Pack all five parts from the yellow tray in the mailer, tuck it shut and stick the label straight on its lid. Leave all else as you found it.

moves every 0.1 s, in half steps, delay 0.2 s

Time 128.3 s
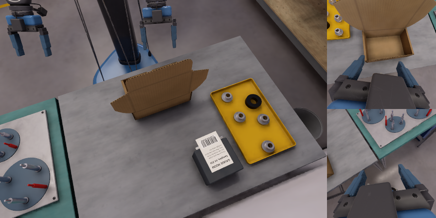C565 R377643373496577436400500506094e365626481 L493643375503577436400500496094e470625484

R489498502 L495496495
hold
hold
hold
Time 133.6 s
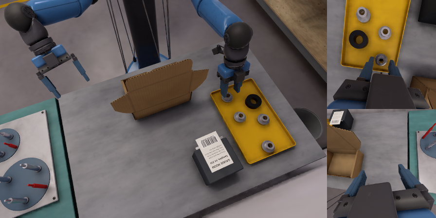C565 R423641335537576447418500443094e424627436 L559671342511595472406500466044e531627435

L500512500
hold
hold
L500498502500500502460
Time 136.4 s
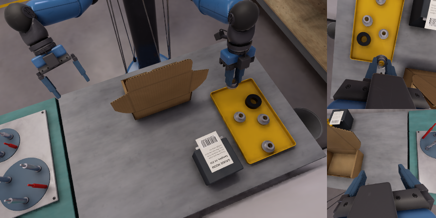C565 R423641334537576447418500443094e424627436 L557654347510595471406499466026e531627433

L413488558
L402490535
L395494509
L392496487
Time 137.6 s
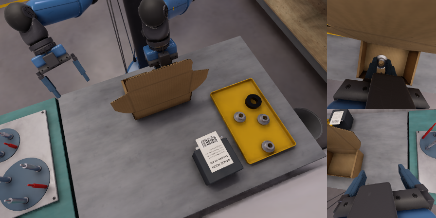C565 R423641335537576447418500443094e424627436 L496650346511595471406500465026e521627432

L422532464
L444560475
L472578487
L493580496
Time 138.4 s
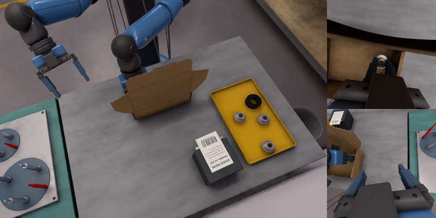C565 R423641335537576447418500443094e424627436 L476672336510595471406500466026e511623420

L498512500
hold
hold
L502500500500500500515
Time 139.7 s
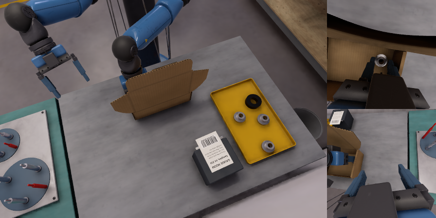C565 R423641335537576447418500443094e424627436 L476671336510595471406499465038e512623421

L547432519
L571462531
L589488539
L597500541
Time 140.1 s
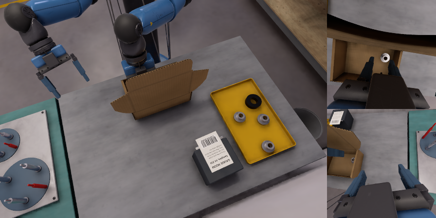C565 R423641335538576447418501443094e424627436 L483654339509595471406499466044e513623422

L598502539
L595500540
L595498540500498498500
L595498540
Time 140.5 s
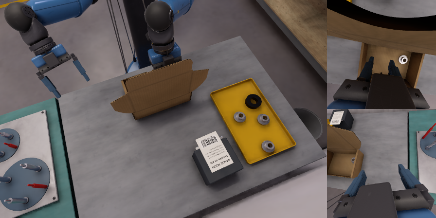C565 R423641335537576447418500442094e424627436 L504654348509595471406499466044e522627433

L595498542
L595498542
L596498539
L599498525
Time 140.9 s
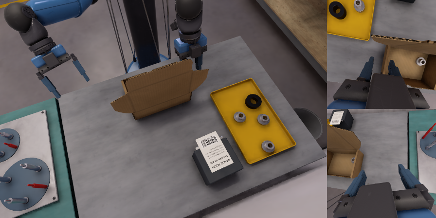C565 R423641335538576447418501443094e424627436 L525653357510595471406499465044e527628446

L599498508
L593500478
L584502448
L567504425
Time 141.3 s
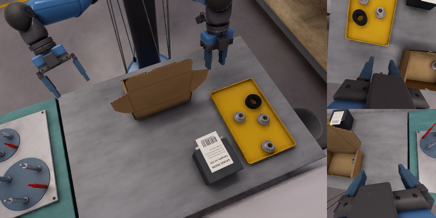C565 R423641335537576447418500443094e424627436 L546653362509595471406499465044e526628452

L553506412500500498500
L544510406
L539512404
L532514407
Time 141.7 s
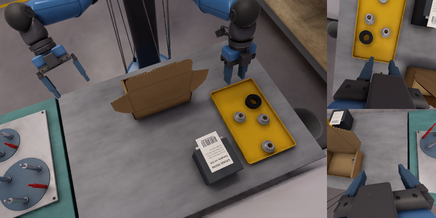C565 R423641335537576447418500443094e424627436 L561654345510595471406499465044e531627435

L528516412
L518514430
L509508453
L501504476
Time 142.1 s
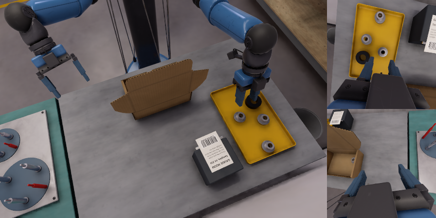C565 R423641335537576447418500443094e424627436 L568658325510595472406500465044e537623417

L499500494
hold
hold
L498518500
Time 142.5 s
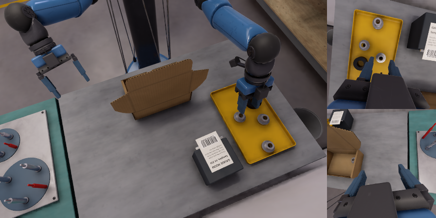C565 R423641335537576447418500443094e424627436 L568659321510595471406500465044e538621412

R500500500 L494536499
L494548501
L496552501
L497550503
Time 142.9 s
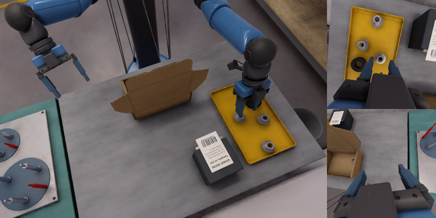C565 R423641335537576447418500443094e424627436 L568664321510595471406500465044e538621413

L499542504
L501532502
L502522500
L500512500
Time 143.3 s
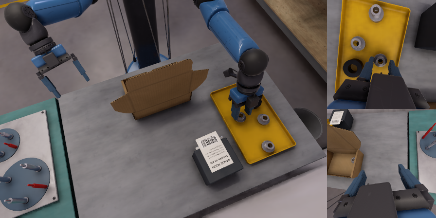C565 R423641335537576447418500443094e424627436 L567674321510595471406500465044e537622414

L500504500
hold
L500498500500500500460
L500498500500500500460
L500498500500500500460
hold
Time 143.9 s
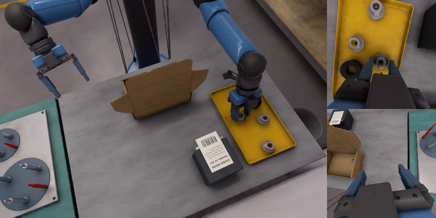C565 R423641335537576447418500443094e424627436 L567677321510595471406500465044e537622414

hold
hold
hold
L500500500500500500471
L500496500
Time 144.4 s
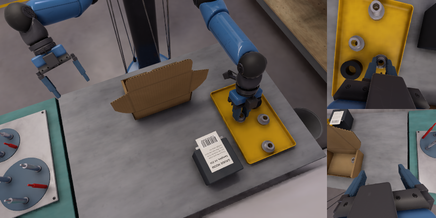C565 R423641335537576447418500443094e424627436 L567676321510595471406500465026e537622414

L500480500
L500458498
L500436498
L500420500
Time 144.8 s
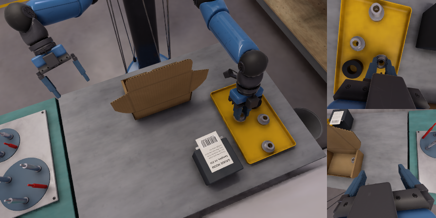C565 R423641335537576447418500443094e424627436 L567674321510595471406500465026e537622414

L500422502
L500436502
L500464502
hold
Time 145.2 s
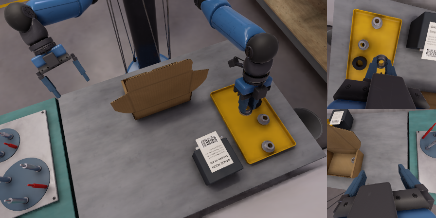C565 R423641335537576447418500443094e424627436 L567657321510595471406500465026e538621412

L500500500
hold
L497498503
L490496526
L478492552
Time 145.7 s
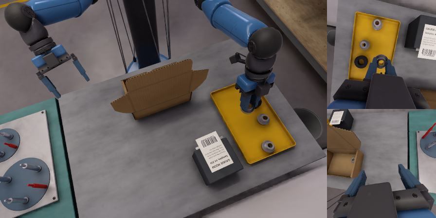C565 R423641335537576447418500443094e424627436 L567654321510595471406500465026e538620411

L468490575
L460490591
L452490594
L444490590
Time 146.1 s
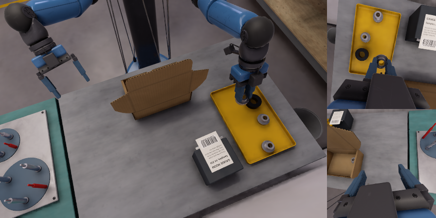C565 R423641335537576447418500443094e424627436 L563653331510595471406500465026e535624421

L434490579
L423492568
L408494551
L398496534
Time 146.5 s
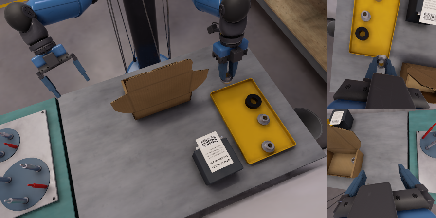C565 R423641335537576447418500443094e424627436 L550651351511595471406500465026e529628439

L394500515
L393500500
L392502487
L391504481
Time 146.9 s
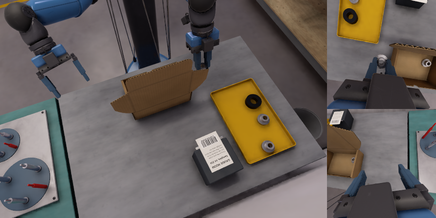C565 R423641335537576447418500443094e424627436 L529650359511595471406500465026e527628448

L394504478
L396502478
L394500478
L394500480
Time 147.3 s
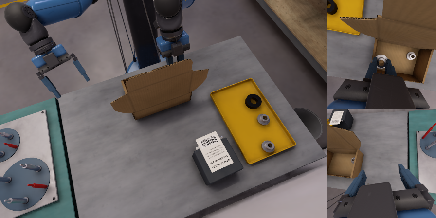C565 R423641335537576447418500443094e424627436 L506650355511595471406500465026e525628440

L393504482
L399512483
L423538486
L448564492
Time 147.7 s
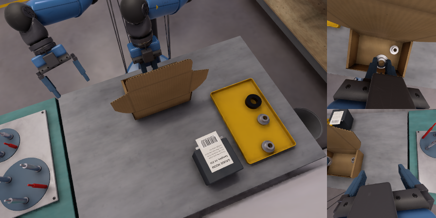C565 R423641335537576447418500443094e424627436 L483651351511595471406500465026e517626430

L474580496
L494580499
L502566500
L500546500
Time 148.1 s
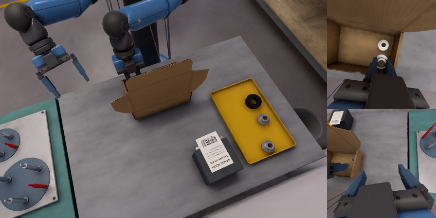C565 R423641335537576447418500443094e424627436 L471664349511595471406500465026e512625427

L498530500
L498520500
L500510500
hold
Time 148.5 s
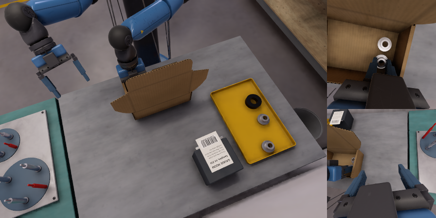C565 R423641335537576447418500443094e424627436 L471675349510595471406500465026e514625429

hold
hold
L500500500500500500515
L500500500500500500512
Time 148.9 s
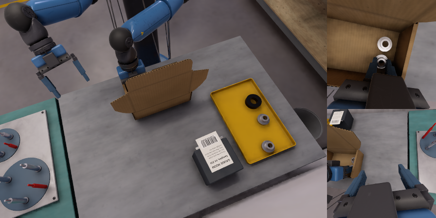C565 R423641335537576447418500443094e424627436 L471676349510595471406500465026e514625429

hold
hold
hold
hold
L500488500
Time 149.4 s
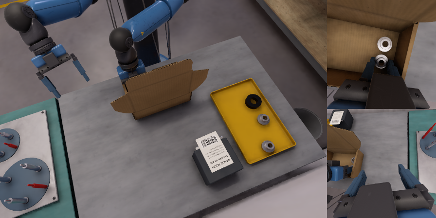C565 R423641335537576447418500443094e424627436 L471676349510595471406500465038e514625429

L500470500
L498444500
L498420500
L514418501500504498534
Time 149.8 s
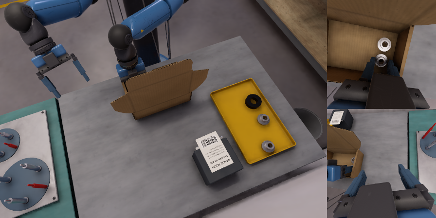C565 R423641335537576447418500443094e424627436 L471672349510595471406500465038e514625429

L542430506500510498500
L570454510500518500500
L591480513500524500500
L603496516500526500500
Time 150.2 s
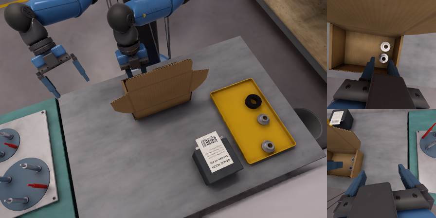C565 R423641335538576447418501443094e424627436 L477655349509595470404500471042e514625428

L605500518500526498500
L602500521500526498500
L602500521500526500500
L603500518500526500500
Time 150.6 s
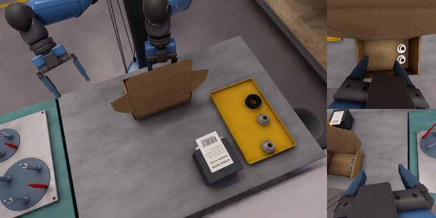C565 R423641335537576447418500442094e424627436 L499654353502595469400500491072e524628438

L604502514500526498500
L605502506499526498500
L607504498499528498500
L606506487500528498500
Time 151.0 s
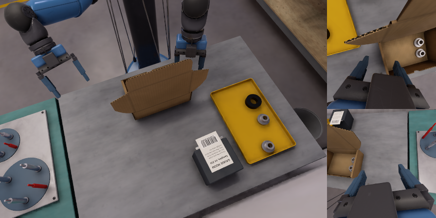C565 R423641335538576447418500443094e424627436 L522654357496595470401499511072e527628448

L601508478500528498500
L599510470500528498500
L599512461500528498500
L599514455500526498500
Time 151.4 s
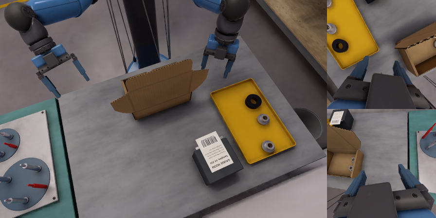C565 R423641335537576447418500443094e424627436 L545655354489595471406499533072e528628444

L597516453500526498500
L595514452500526498500
L590512455500524498500
L575510462500522500500
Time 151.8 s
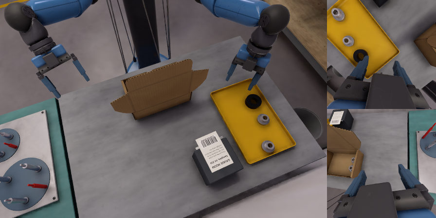C565 R423641335537576447418500443094e424627436 L567658344483595474415500552072e537626428

L551508473500516500500
L530504484500508498500
hold
hold
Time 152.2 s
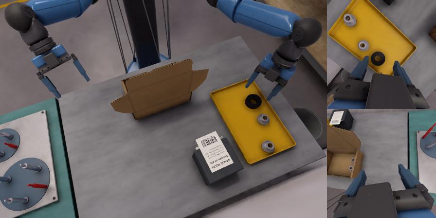C565 R423641335537576447418500443094e424627436 L582661337479595477423499564072e548620416

hold
hold
L502516499
L503534497
